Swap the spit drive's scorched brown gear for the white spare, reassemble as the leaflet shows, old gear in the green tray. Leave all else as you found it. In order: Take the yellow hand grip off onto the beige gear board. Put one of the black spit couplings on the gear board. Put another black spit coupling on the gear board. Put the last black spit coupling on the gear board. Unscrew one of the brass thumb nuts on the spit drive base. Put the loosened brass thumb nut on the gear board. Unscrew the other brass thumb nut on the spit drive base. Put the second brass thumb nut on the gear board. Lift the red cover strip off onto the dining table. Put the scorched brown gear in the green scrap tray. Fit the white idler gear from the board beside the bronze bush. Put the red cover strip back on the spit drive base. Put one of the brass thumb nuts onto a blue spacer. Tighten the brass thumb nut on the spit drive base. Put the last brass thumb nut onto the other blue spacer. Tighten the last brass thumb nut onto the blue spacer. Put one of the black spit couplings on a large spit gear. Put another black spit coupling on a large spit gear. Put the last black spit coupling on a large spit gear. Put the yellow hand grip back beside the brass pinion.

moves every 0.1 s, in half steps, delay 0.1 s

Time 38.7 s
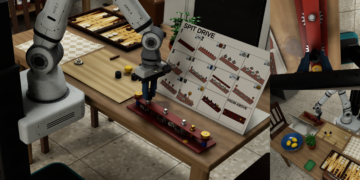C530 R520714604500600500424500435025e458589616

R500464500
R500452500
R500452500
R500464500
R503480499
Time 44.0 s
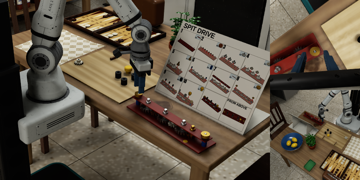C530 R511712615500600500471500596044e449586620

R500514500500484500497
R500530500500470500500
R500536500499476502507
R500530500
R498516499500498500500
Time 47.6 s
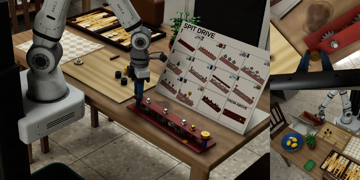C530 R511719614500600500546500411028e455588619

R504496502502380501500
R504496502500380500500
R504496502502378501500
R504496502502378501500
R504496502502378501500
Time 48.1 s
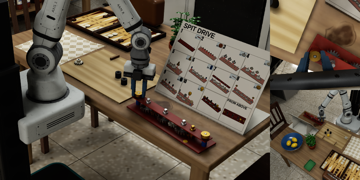C530 R511719614500600500599500486028e455588619

R504496502500380500500
R502496501500380500500
R502496501502378501500
R502496501502386501500
R502496501500428500500
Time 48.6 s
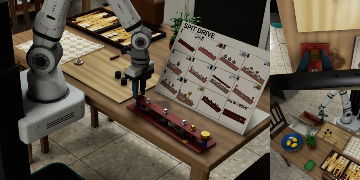C530 R512719614500600500551500586028e455588619

R502496501500470500500
hold
hold
R502496501500502500514
R502496501500502500507
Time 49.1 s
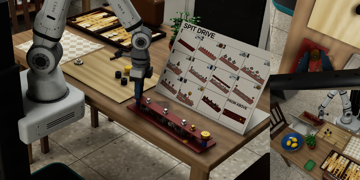C530 R512719614500600500530500595028e455588619

hold
hold
hold
hold
R498500499500508500500
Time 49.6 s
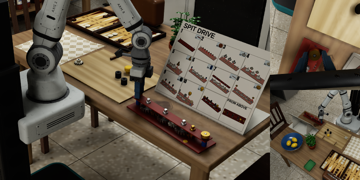C530 R512719614500600500531500595035e455588619

R500500500500550500500
R500500500500594500500
R500500500498620499500
R500500500498624499500
R500500500500624500500
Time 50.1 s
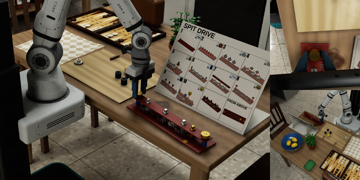C530 R512719614500600500583500556035e455588619

R500500500500624500500
R500500500498626499500
R499500502498626499500
R500500500500626500500
R500500500500624500500
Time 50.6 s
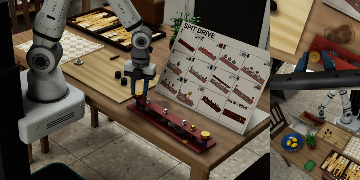C530 R512719615500600500587500451035e455588619

R500500500500624500500
R500498500498624499500
R500498500498626499500
R500500500500626500500
R500500500500626500500
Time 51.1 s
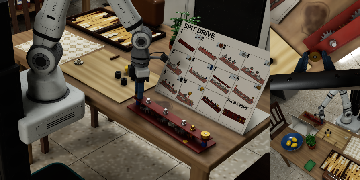C530 R512719614500600500507500400035e455588619

R501500498500624500500
R500500500498624499500
R500500500498626499500
R500500500498626499500
R500498500501624498500
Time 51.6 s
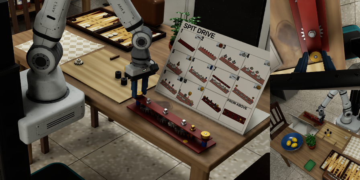C530 R512719614500600500408500460035e455588619

R500500500501624498500
R500500500498624499500
R500500500498626499500
R500498500498626499500
R498500499500626500500
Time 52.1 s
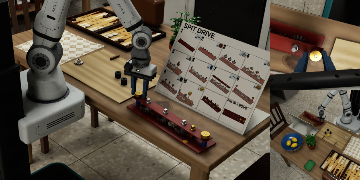C530 R512719614500600500423500564035e455588619

R500500500500616500484
R500500500500576500500
hold
hold
hold
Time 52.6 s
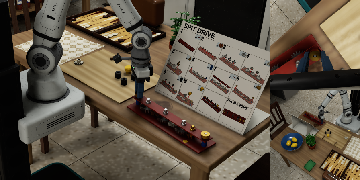C530 R512719614500600500479500598028e455588619

hold
R500500500500492500500
R500500500500452500500
R500500500500406500500
R500500500500380500500
R501500498500374500500
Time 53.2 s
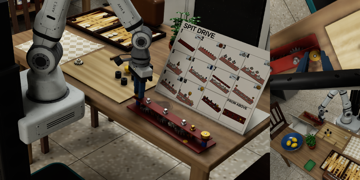C530 R512719615500600500440500580028e455588619

R501500498502374501500
R501500498502376501500
R501500498502376501500
R502500496502374501500
R504500497502374501500
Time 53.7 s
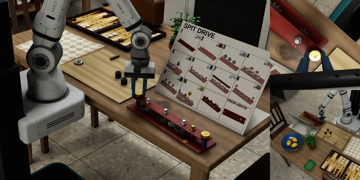C530 R511719615500600500400500493028e454588619

R504500497499376502500
R504500497500376500500
R505500498500374500500
R505500498500374500500
R505500498500376500500
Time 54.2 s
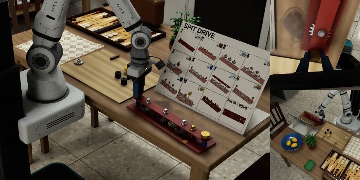C530 R511719614500600500473500404028e454588619

R504500500500376500500
R506500501500374500500
R506500501500374500500
R505500503502374501500
R505500503503376499500
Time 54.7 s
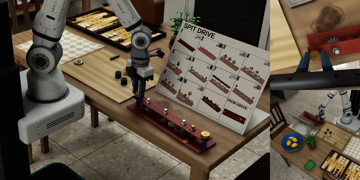C530 R511719614499600499566500425028e454588619

R505500503503376499500
R504498502502376501500
R503498504502374501500
R503498504502374501500
R503498504504374502500
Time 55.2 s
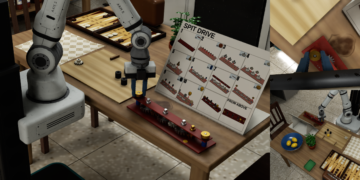C530 R511719614500600499597500525028e454588619

R501498503503376504500
R501498503501384503500
R501498503500424500500
R501500503500468500500
hold
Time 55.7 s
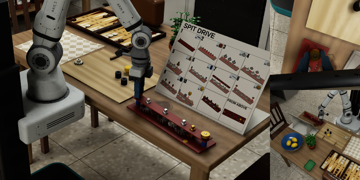C530 R512719614500600500531500595028e454588619

hold
R500500500500502500515
R500500500500502500507
hold
hold
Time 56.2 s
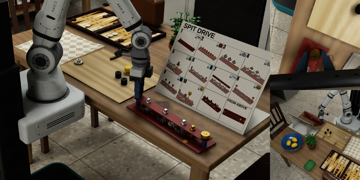C530 R512719614500600500531500595036e454588619

R500498500500508500500
R500498500500548500500
R500500500500594500500
R500500500500620500500
R500500500500626500500
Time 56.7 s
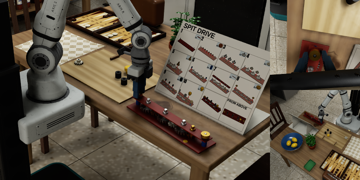C530 R512718614500600500560500580035e454588619

R500500500498626499500
R500500500498624499500
R499500502500624500500
R500500500500626500500
R500500500500626500500
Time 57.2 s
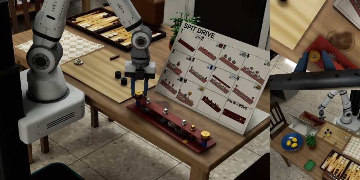C530 R512718614500600500598500483035e454588619

R500500500498624499500
R500498500498624499500
R500500500500624500500
R500500500500626500500
R500500500500626500500
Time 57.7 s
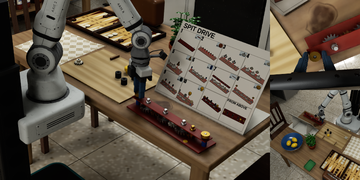C530 R512719614500600500518500402035e454588619

R500498500498626499500
R500500500498624499500
R500500500500624500500
R500500500501624498500
R500500500498626499500
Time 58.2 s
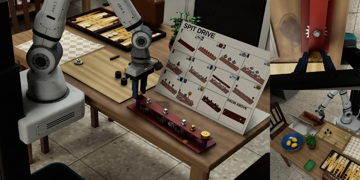C530 R512718614500600500427500432035e454588619

R500500500498626499500
R500500500500624500500
R500500500501624498500
R500498500498626499500
R500500500498626499500
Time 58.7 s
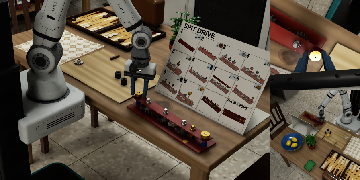C530 R512718614500600500406500535035e454588619

R500500500498624499500
R500500500500616500484
R500500500500576500500
R500500500
hold
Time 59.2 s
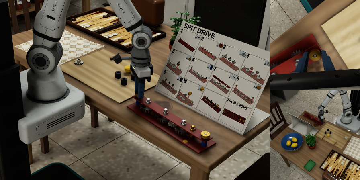C530 R512718614500600500477500597030e455588619

R500500500500492500500
R500500500500452500500
R500498500500406500500
R500498500500380500500
R501498498500376500500
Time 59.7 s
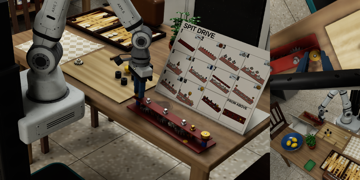C530 R512718615500600500440500580028e454588619

R501498498502374501500
R501498498502374501500
R501498498502376501500
R502500496500376500500
R504500497500374500500
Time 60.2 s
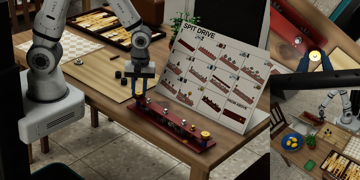C530 R511718615500600500402500482028e454587619

R504500497500374500500
R503498499500376500500
R503498499500376500500
R504498500500374500500
R504498500500374500500
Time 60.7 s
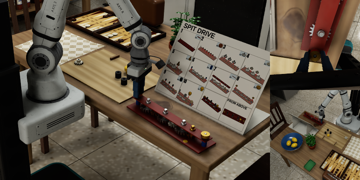C530 R511718614500600500462500408028e454587619

R504498500500374500500
R504498500500376500500
R504498500500376500500
R504498502502374501500
R504498502502374501500
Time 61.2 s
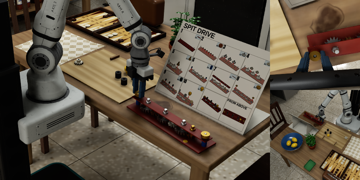C530 R511718614500600500573500432028e454587619

R504498502502376501500
R504498502502376501500
R504498502502374501500
R504498502502374501500
R502498501502374501500
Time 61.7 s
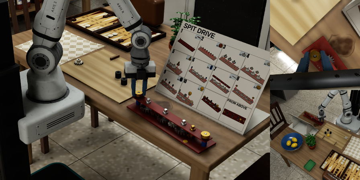C530 R511718614500600500597500525028e454587619

R502498501502376501500
R502498501500384500500
R502498501500424500500
R502498501500468500500
hold
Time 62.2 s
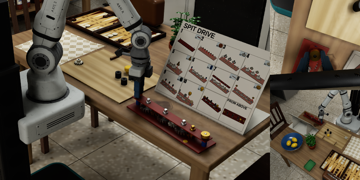C530 R511718614500600500533500594028e454587619

hold
R502498501500502500514
R502498501500502500507
hold
hold
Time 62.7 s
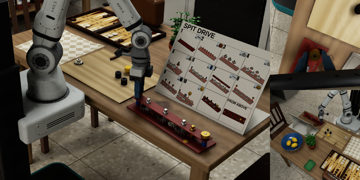C530 R512718614500600500531500595035e454587619

R500500500500508500500
R500500500500548500500
R500500500500594500500
R498500499500620500500
R500500500500626500500
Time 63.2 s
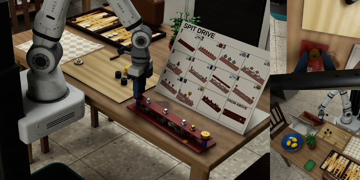C530 R512718614500600500568500573035e454587619

R500500500500626500500
R500500500498624499500
R500500500497624501500
R500500500500624500500
R500500500500626500500
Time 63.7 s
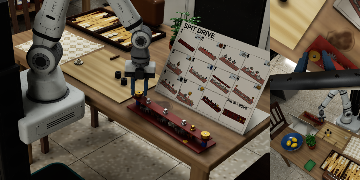C530 R512718615500600500596500472035e454587619

R498500499500626500500
R500500500498624499500
R500500500498624499500
R500500500500626500500
R500500500500626500500
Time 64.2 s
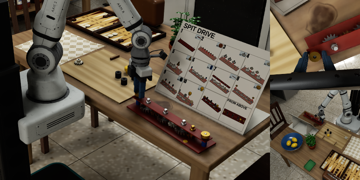C530 R512718614500600499529499404035e454587619

R500500500500624500500
R500498500498624499500
R500498500498626499500
R500500500498626499500
R500500500501624498500
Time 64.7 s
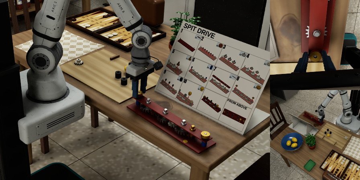C530 R512718614500600499427499432035e454587619

R500500500501624498500
R500500500500626500500
R500500500498626499500
R500500500498624499500
R500498500498624499500
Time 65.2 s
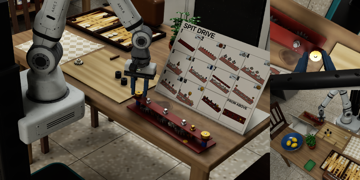C530 R512718614500600500411500545035e454587619

R500500500500626500500
R500500500500618500484
R500500500500576500500
hold
hold
